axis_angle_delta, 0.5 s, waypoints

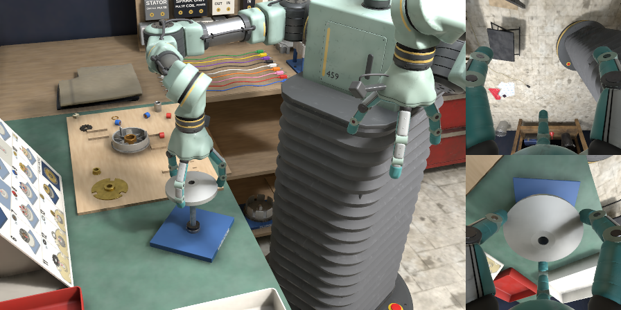R 530 -105 918, -1 -1 -100, 6 100 -1, 109, tips 0 -62 147, 54 31 147, -54 30 147. L 401 274 1133, 0 0 -100, 0 -100 0, 142, tips 0 82 147, 71 -41 147, -71 -41 147. Base. Camera 1159 589 1601, -62 -57 -54, -68 73 2

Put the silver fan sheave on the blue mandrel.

right position: 0.5 0.7 -0.4; rotation: 0.32 -0.48 0.82 0.8; gripper: 9.4; thumb: 0.0 2.3 0.0; index: -3.1 -1.7 -0.3; middle: 3.0 -2.0 -0.3
left position: 0.0 0.0 0.0; rotation: 0.31 -0.94 0.13 0.1
base: 0.0 0.0 0.0
